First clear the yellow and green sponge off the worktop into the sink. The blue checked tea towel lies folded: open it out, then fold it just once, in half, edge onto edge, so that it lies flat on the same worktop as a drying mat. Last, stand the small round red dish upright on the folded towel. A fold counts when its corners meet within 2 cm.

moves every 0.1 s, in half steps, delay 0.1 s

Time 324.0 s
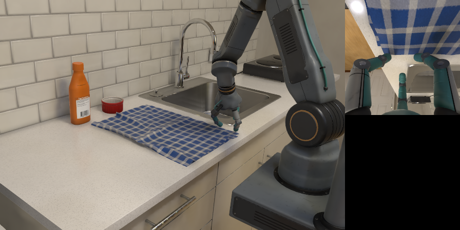C521 R564615540523593529461482590056t500464647i532518647m469518647e573489489

R500516500
R500508500
hold
Rt500498501i501498501
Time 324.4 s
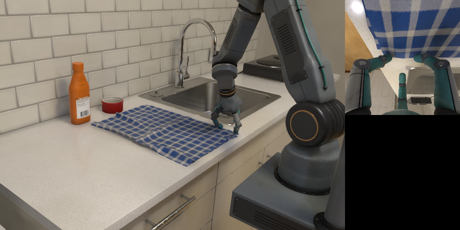C521 R565617540523593529461482590055t500465646i530519646m469518647e572490491

Ri502498501
Rt500497501
Rt500501500i498497500m504498499
R497508503t500506499i492493498m510494497
R495508504t500512497i486490495m516491494
R493506504502500501500t500512497i486490495m515491494
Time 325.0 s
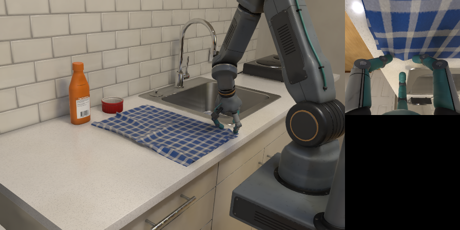C521 R564618540523593529461482590044t500469645i525516645m475514645e572490491

R493504504t500510498i489493496m512493496
R494500502m507496499
R494500502t500505500i495497499m505497500
R494500502t500502501i499500502m500500502
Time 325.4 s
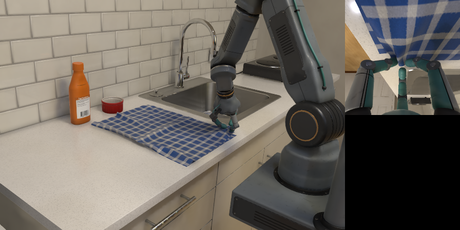C521 R563619541523593529461481590015t500481642i513508641m489506641e571491492

R494500502t500498503i504502504m495503504
R494500502i505503504m494504504
R494500502
R494502502t500498502i501500501m499501501
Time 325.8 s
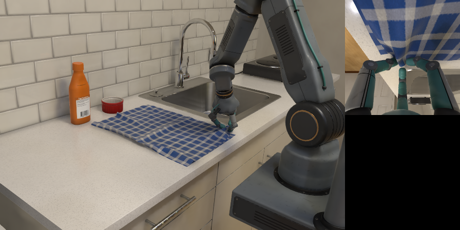C521 R562618541523593530461481590020t500482644i516509644m485509644e571491492

R494504500t500502500i497498499m504497499
R492504500t500504499i493496497m508495497
R492504502t500507498i490494495m511494495
R494502502t500507497i489494494m511494494
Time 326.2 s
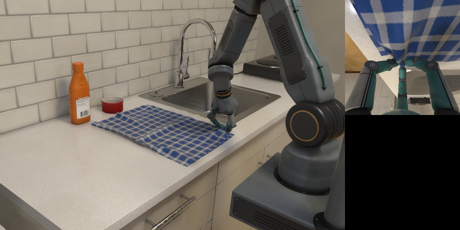C521 R561619541523593529461481590008t500486643i511506642m491505642e570492492

R496502501t500506498i492495496
R498500501t500500501i501500502m499500501
Rt500496503i507503505m494502504
Ri506503504
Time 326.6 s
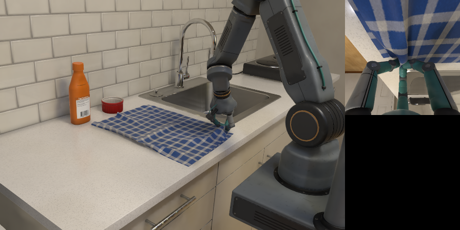C521 R560619541523593530461481590003t500488643i507504641m493505642e569492493

Rt500497502
Rm499500501
Rt500498502i501500501
R500500500t500502500i496498498m505497497
R499500498t500506498i491494495m511494494
R499498496t500508497i489493494m512493493
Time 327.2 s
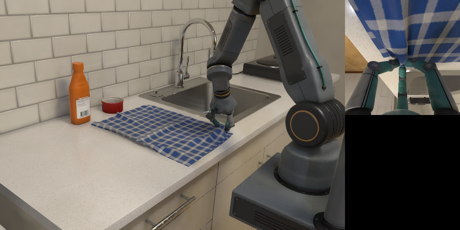C521 R560619541523593530461481590005t500489644i509506643m491505644e569492492

R499498496t500504499i495497498m506496497
Rt500500501i500499501m501499500
hold
Rt500501500i499499500
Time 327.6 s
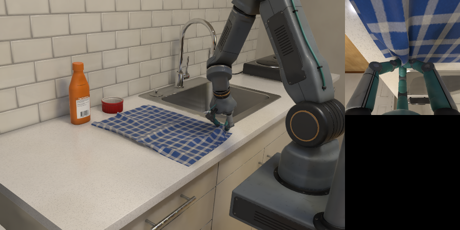C521 R560619541523593530461481590003t500489645i507505644m493505644e569491492

R500500500t500503499i497497499m504497498
R499500498i497498499
Rt500502499i498498499m503498499
R499498498t500504499i497497498m505497498
R499486496t500505498i495496497m506496497
R498472492
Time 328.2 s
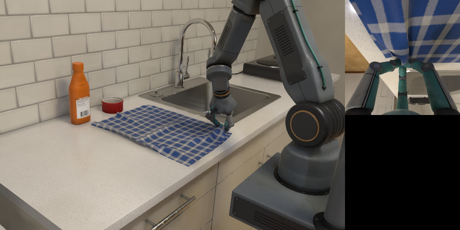C521 R560618540523593530461481590002t500490645i507505644m493504644e569491492

R497462490t500503499i498498499m503498498
R497458489
R498468492
R498480494
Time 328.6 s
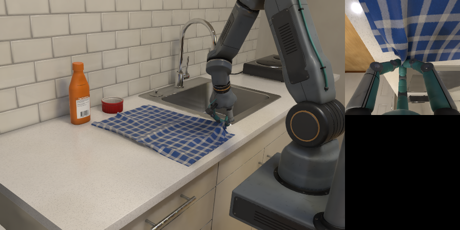C521 R559612539523593530461481590002t500490645i507505644m494504644e572489488

Ri497497499
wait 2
Rm504497498
Rt500504498
R501500502497502497500
R499500502490504488500
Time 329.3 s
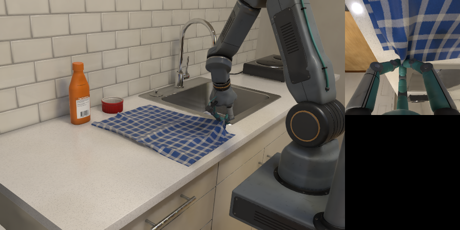C521 R559611538523593530461481590001t500490645i507505645m494504644e573487486

R496500501479508479500
R494500500472508471500
R491500498467508468500
R491500498467508468500
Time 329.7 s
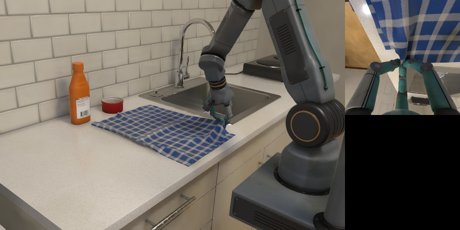C521 R559611538533592520463493593001t500490645i507505645m494504644e569490489

R491502498467510468500
R491506497469510467500t500505498i495497497m505497497
R490512495472508469500i496497498m504497498
R491520492481506479500
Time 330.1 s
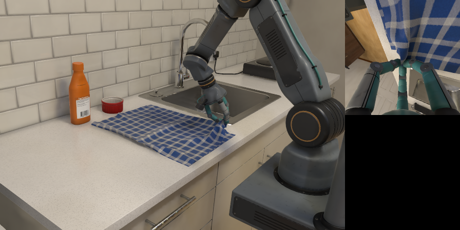C521 R558611538550586501469518593001t500490645i507505645m494504644e561498497

R493526490493502490500t500504498
R499522490508498506500
R502516491519494521500
R505508494528492529500
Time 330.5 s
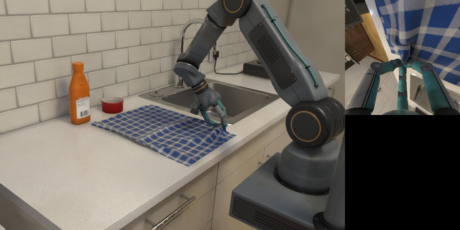C521 R556615536557582494472527592001t500490646i507505645m494504645e555504501

R503504497531492533500t500506498i495496497m506496497
R503504497531492533500t500507497i493495496m507495496
R503504497531490535500t500509496i491494495m509494495
R503504497531490535500t500508496i493495495m508495495
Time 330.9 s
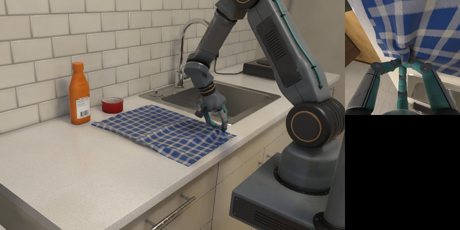C521 R556617536542590511465505594001t500490646i507505645m494504645e561497495

R503504495530492531500t500506497i494496496m506496496
R500502494519494521500t500505498i496497498m505497498
hold
Rt500506497i495495497m507496496
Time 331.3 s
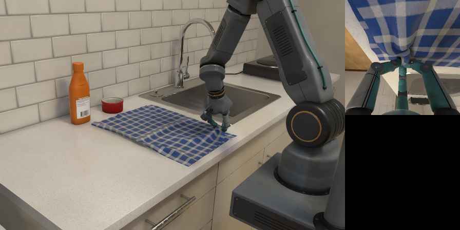C521 R556618536526593528462483591001t500490646i506505645m494504645e567491489

Rt500508496i493494495m509494494
Rt500510495i491493494m510493493
Rt500511494i490493493m512493492
R502502501t500509495i491493494m510494493
R502504499t500504498i497497498m504497497
R504506499t500499500i503500501m497501501
R504508499t500498501i505501502m496502502
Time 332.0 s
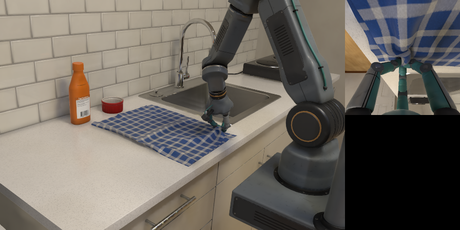C521 R556618536524593529461482590001t500490646i506505645m494504645e567491489

R504508501t500495501i508502502m493503502
R506506500t500495501i506501502m495502501
R508506500t500490502i510503502m494503500
R510504499m499501499
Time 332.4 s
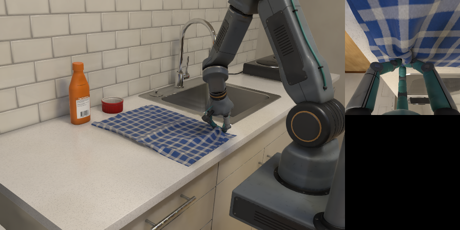C521 R557618535523593529461481590008t500490645i509506645m487507647e567491489

R510504499t500485502i514505502m496502499
R510504499t500487503i513504503m499501500
R508504500t500483503i516506503m496503500
R508504500t500484503i516506503m496502500
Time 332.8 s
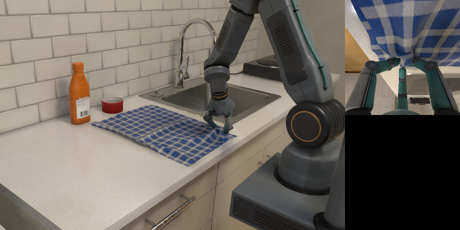C521 R558618535523593529461481590018t500483644i514509644m484509646e568491489

R508504500t500482503i518507503m495503500
R510504499t500482503i518507503m495502500
R510504499t500483504i518507504m496502501
R510506499t500481503i519507503m501499500
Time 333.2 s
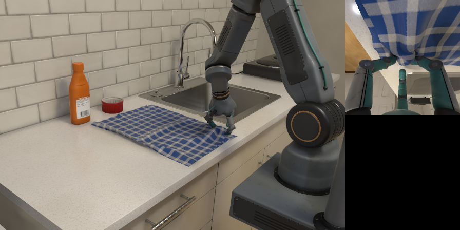C521 R559618535523593529461481590035t500473645i522513645m479512646e569490489

R508506500t500490503i510503503m501499500
R508506500t500498501i502500501m502499499
R508508500m500500499
R510506499i502500501m497502500
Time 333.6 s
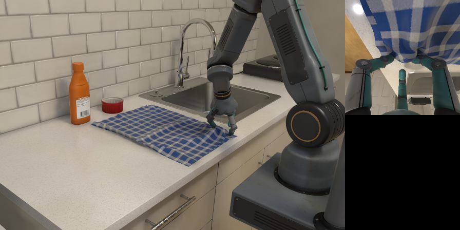C521 R560617535523593529461482590039t500470645i525515645m480511646e569490488

R510506499t500496502i504501502m492505501
R511504501t500496502i504500502m493504501
R511504501t500491502i509502502m492505500
R511504501t500492502i507501502m498502500
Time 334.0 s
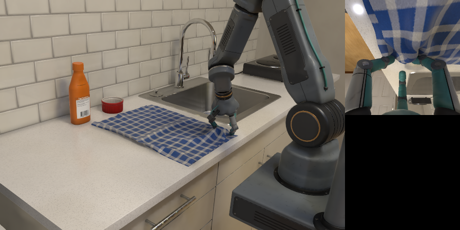C521 R561618534523593529461481590042t500472645i524516645m474515647e570489488

Rt500486502i512504502m495503500
Rt500486502i513504502
Rt500485502i513504502
Rt500487502i513504502m498501500
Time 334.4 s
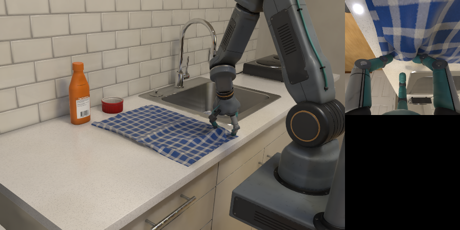C521 R562617534523593529461481590052t500467645i528517646m469518647e571489488

Rt500487502i514504502
Ri514504502
R502504499t500488502i514504502
R502498499i514504502
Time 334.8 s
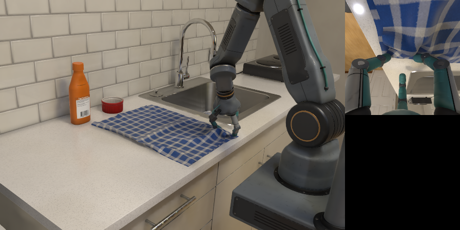C521 R562617534523593529461482590058t500462646i530518646m468519647e571489488

R502488499t500489502i514504502
R502478499t500496501i505501501m502499500
R500466500t500510498i491495498m508495498
R500460500t500522495i474487493m518489494
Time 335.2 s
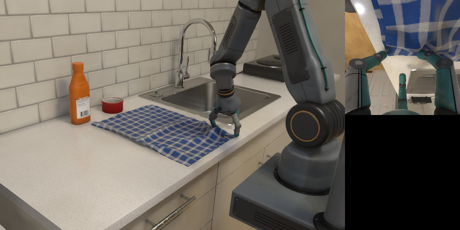C521 R562615534523593529461482590068t500454648i539521647m468518647e572488487

R500466500t500504500i496499500m498501501
Rt500497501m492505502
R501492502i510506503
hold
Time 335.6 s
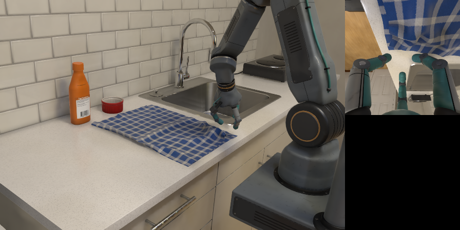C521 R562610534524593529461482590054t500463646i530517646m470517646e575486483

hold
hold
R498494486489492499500t500493500i506504500m494504500
R496490472477482499500t500481500i517510500m483510500
R493486462466476500500t500477500i520512500m479512500
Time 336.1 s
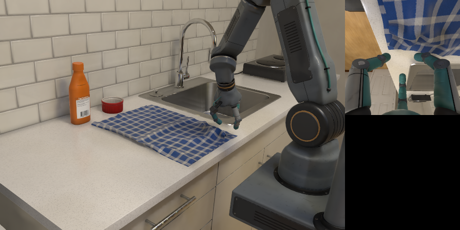C521 R562610534524593528460483590062t500461646i534519647m466520647e575485483

R494486458463472501500m484509500
R492486459463472501500
R492486459463472501500
R492486459463472501500
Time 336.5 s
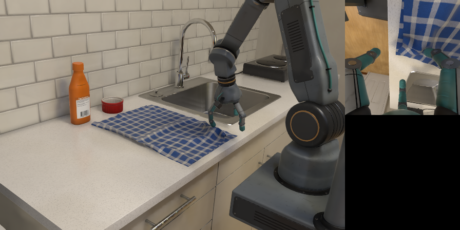C521 R561607527521597513447500585106t500438647i553530647m447531647e578484481

R490486459461472501500
R490488459460472499500
R490494461463474501500
R493516469471478500500
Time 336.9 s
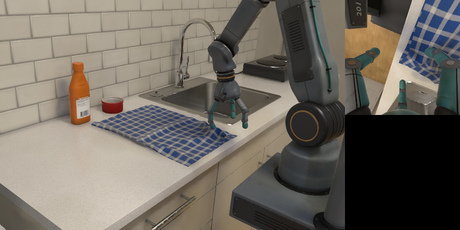C521 R559605519520598494434518573108t500438646i553531647m446531647e578484481

R496536478481486499500
R498536488489492499500
hold
hold
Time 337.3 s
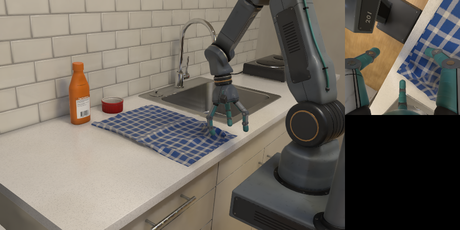C521 R558610514521596482427528562108t500438646i553531647m446531647e574487487

hold
R502518499
R502536499
R502544499
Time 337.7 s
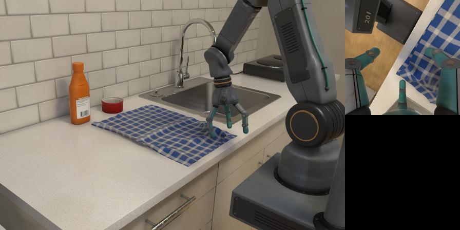C521 R558611514521596482426527562108t500438646i553531647m446531647e574488487

R501536502
R500522500
hold
Rm500501500
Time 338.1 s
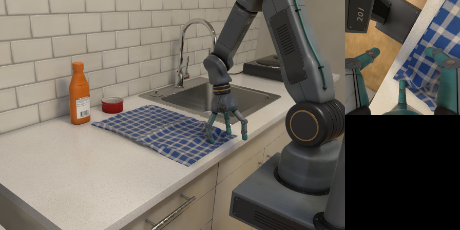C521 R558616514521596483426527562108t500438646i554530647m446530647e571490491

Ri501502500
Ri501503500
Rm500502500
Rt500497500i503505500m498504500
R503506495i504505500
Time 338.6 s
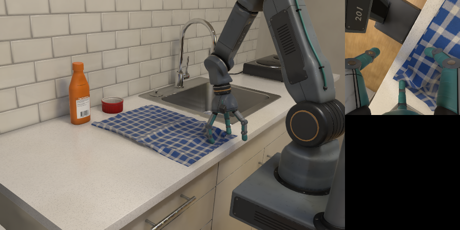C521 R558617514520597483426526562108t500437647i554530646m445530646e571490491

R502506493t500496500i507507500m495506500
R500506492
Rt500496500i509508500m493506500
R498508494i510507500m493506500
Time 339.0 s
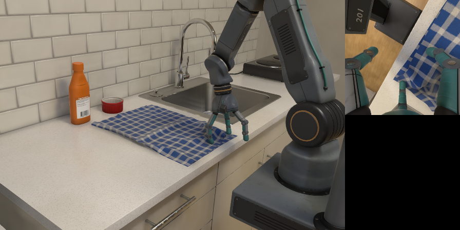C521 R558616513520597483426526562115t500433647i556533646m443533646e572490490

R500508492t500495500i512508499m491507500
R500508492i511508498m492507499
R500508492t500495500i513508497m490507498
R500508492t500497500m491507498
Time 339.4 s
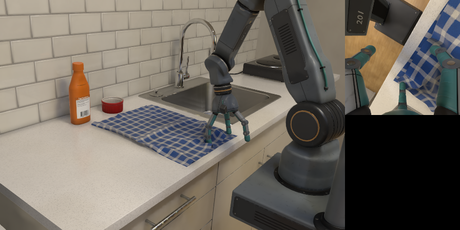C521 R558616512520597483426526562129t500428647i563538647m438536647e572489489

Rt500496500i510506497m490507498
R498506494m493506498
R498506494t500496500i506504498m493506498
R498504492i505502499m495505498
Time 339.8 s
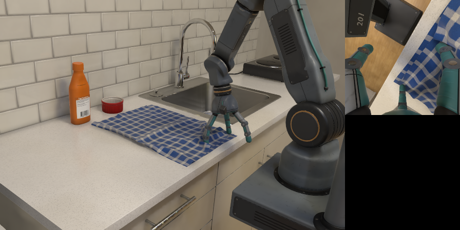C521 R558616511520597483426526563142t500423647i572543645m429541646e571489489

R500504492t500496500i506503499m495505498
R500504492i505502499
Rt500498500i504501499
Rt500499500i502499499m499500500
